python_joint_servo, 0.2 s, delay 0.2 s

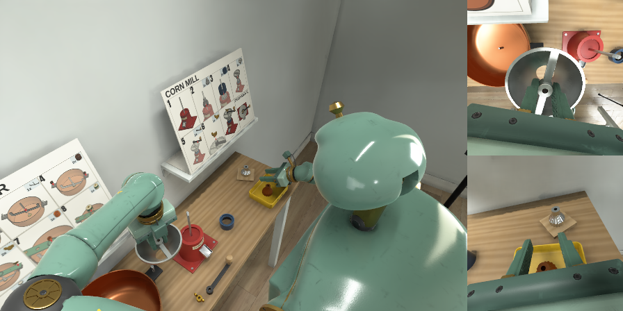R joints 35 75 -76 103 -33 -26 -57, 481 -396 91, 85 15 -50, 18 -98 0, 44. L joints 117 35 -116 106 130 -87 82, 452 161 282, 1 0 -100, -14 -99 0, 22. Torso joints 392. Base. Camera 32 344 954, 49 -57 -66, -76 -65 0
right.servo_j([0.614, 1.306, -1.319, 1.799, -0.577, -0.456, -0.997])
right.gripper.move(0.044)
left.servo_j([2.045, 0.615, -2.020, 1.847, 2.269, -1.527, 1.430])
left.gripper.move(0.022)
torso.move(0.392)
base.move(0.000, 0.000, 0.000)

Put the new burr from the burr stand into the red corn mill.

right.servo_j([0.725, 1.217, -1.331, 1.620, -0.526, -0.316, -1.100])
left.servo_j([2.047, 0.615, -2.020, 1.847, 2.271, -1.528, 1.430])
left.gripper.move(0.000)
